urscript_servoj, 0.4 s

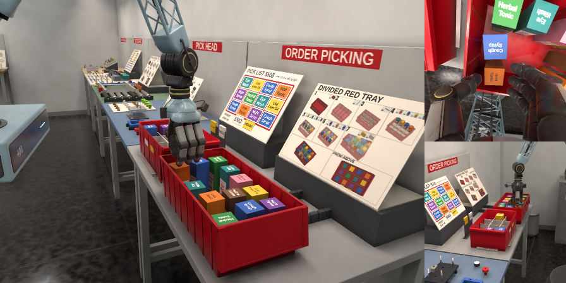R joints -11 30 10 126 -15 26 105, 548 169 166, 1 -3 -100, 33 -94 3, 57, tips 0 -41 176, 30 39 178, 0 39 178, -30 39 178. Torso joints 629. Base. Camera 380 -726 508, 27 91 -31, 96 -28 2
servoj([-0.1986, 0.5185, 0.1742, 2.1942, -0.2665, 0.4498, 1.8287])
rq_move(159)
set_thumb([0.000, -0.041, 0.176])
set_index([0.030, 0.039, 0.178])
set_middle([0.000, 0.039, 0.178])
set_ring([-0.030, 0.039, 0.178])
set_torso([0.629])
set_base([0.000, 0.000, 0.0000])

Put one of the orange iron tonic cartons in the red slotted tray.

servoj([-0.2234, 0.5689, 0.1466, 2.1931, -0.2814, 0.3990, 1.8440])
set_thumb([0.000, -0.040, 0.176])
set_index([0.030, 0.038, 0.178])
set_ring([-0.030, 0.038, 0.178])
